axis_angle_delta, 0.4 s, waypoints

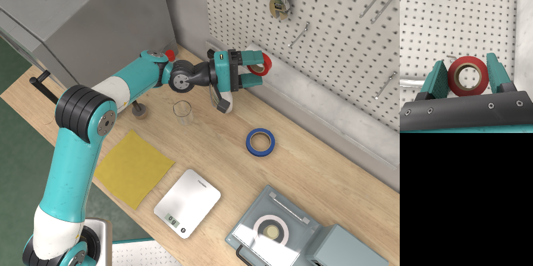R 613 -616 1429, -2 -100 0, -30 0 -96, 59. Camera 184 -498 2162, 35 5 -93, -9 -99 -9

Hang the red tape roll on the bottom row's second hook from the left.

position: -0.6 -4.9 4.2; gripper: 4.9
